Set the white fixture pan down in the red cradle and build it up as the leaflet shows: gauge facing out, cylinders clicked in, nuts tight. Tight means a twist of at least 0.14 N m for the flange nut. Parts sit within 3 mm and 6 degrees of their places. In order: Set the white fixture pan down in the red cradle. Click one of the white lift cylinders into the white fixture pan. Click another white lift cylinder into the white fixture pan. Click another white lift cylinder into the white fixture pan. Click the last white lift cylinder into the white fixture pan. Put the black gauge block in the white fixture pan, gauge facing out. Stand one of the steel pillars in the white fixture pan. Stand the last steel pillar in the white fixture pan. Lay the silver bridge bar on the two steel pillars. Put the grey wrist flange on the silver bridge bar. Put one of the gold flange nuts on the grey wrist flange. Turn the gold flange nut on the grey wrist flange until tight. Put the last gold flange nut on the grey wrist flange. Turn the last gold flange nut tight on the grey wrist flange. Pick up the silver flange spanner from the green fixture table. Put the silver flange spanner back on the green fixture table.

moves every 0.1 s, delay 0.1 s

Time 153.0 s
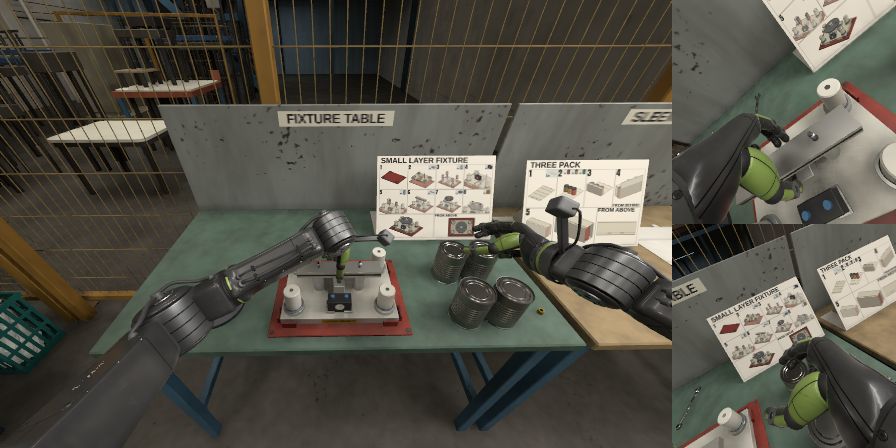C537 R573586354438557554566500575063t515508624i524586625m507586625r490540566l479539560e630569246 L500615363499600497500497400057t515489624i524418626m506417626r490460564l479461559e434587307

L499473499r500500502e502483507
L499483499
hold
hold
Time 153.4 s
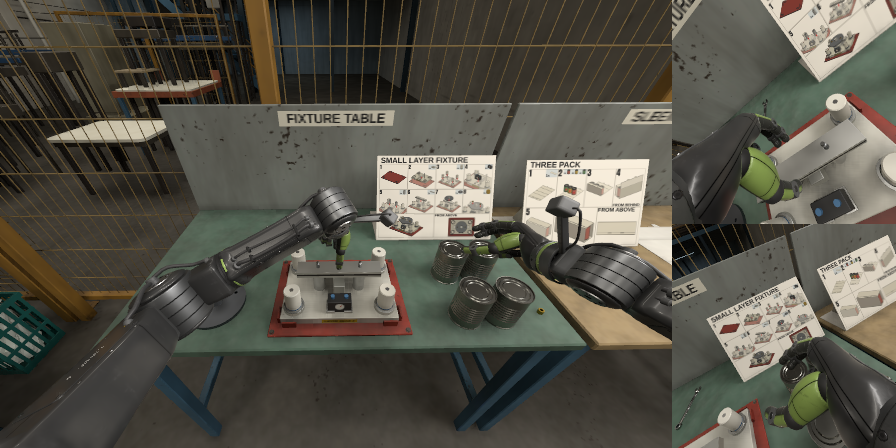C536 R573586354438557554566500575063t515508624i524586625m507586625r490540566l479539560e630569247 L500605363499600497500497400057t515489624i524418626m506417626r490460566l478461560e434581309

hold
L485499498t500501500i500499500m500499500
L469499497t500502500i500497500m500498500
L455499496501499500500
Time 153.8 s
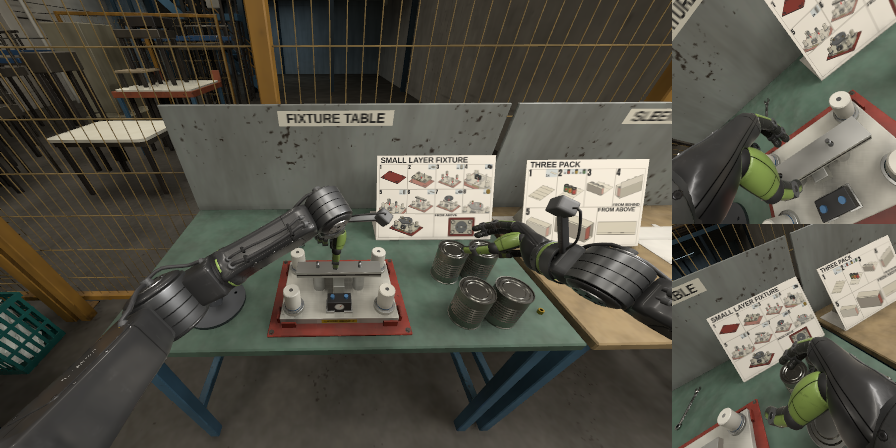C537 R573586354438557554566500575063t515508624i524586625m507586625r490540566l479539560e630568246 L496604363499600497500497400057t515489624i524417626m506417626r490460566l478461560e432581309

L447499494t500503500m500498500
L444499494i500499500
L444500495i500499500m500498500
L445499495500499499500e457499478
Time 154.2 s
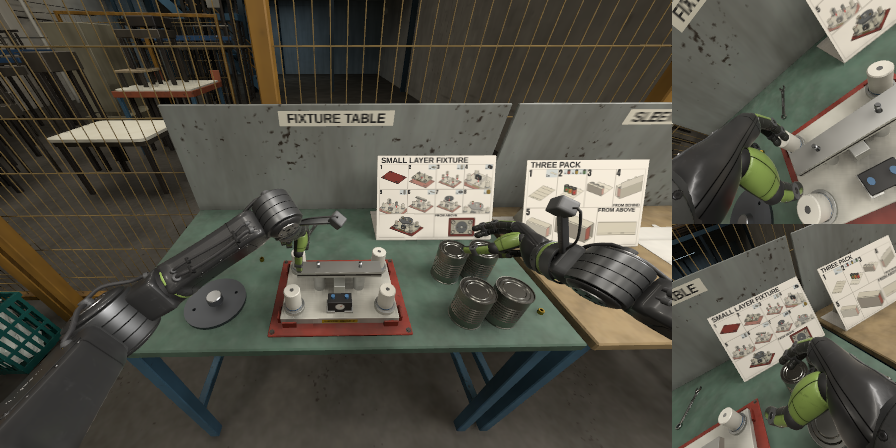C536 R573586354438557554566500575063t515508624i524586625m507586625r490540566l479539560e630569247 L473604361499600498500498400062t515492624i524415626m506415626r490460566l478461560e414584303

L446499494e458496476
L445501494
L445503495
L445508495
